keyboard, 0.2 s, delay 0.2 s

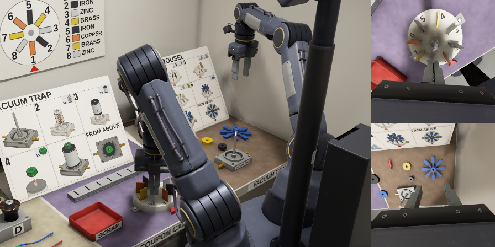R 229 688 1780, 0 100 0, 71 0 70, 50. L -49 862 1282, 0 100 0, 100 0 -1, 2. Base. Camera 930, 2 45 89, 100 -5 0

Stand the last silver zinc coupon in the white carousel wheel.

L> f5 x2
